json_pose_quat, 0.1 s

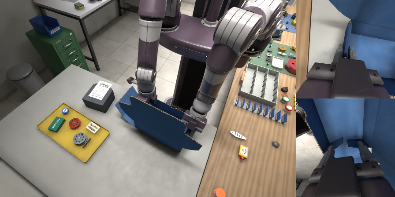R 416 -113 85, 1 0 -100, 100 -3 1, 77. L 445 102 33, 50 -5 -87, -8 -100 1, 21. Base. Camera 773 83 710, -53 -28 -80, -46 89 0
{"right": {"position": [0.416, -0.113, 0.085], "rotation": [0.005, 0.717, 0.697, 0.005], "gripper": 0.077}, "left": {"position": [0.445, 0.102, 0.033], "rotation": [0.015, 0.965, -0.035, 0.259], "gripper": 0.021}, "base": [0.000, 0.000, 0.000]}

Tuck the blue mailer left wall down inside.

{"right": {"position": [0.415, -0.114, 0.074], "rotation": [0.000, 0.716, 0.698, 0.000], "gripper": 0.078}, "left": {"position": [0.446, 0.105, 0.033], "rotation": [0.010, 0.965, -0.035, 0.259], "gripper": 0.018}}
